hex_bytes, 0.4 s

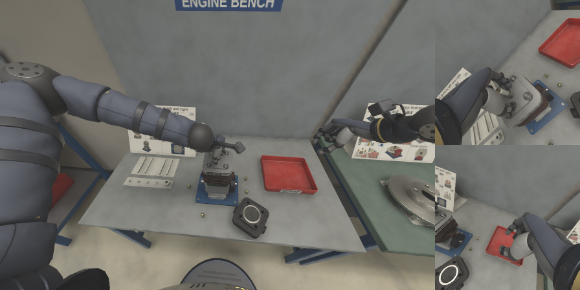R 324 333 323, -39 92 3, 8 0 100, 17, tips 15 24 124, 15 69 125, 7 44 74, -10 40 66, -21 39 59. L 2 444 365, 0 100 0, -31 0 -95, 36, tips 15 -22 125, 23 -72 125, 6 -73 125, -10 -40 66, -22 -39 60. Base. Head 5 46. Camera 704, 0 72 70, 100 0 0

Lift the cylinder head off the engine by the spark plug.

7FF805801800800800D2E800800800800800800800800800800800800800800800800800800800800800DF87FF75380080089C8008008987FF800800800800800800800800800800800
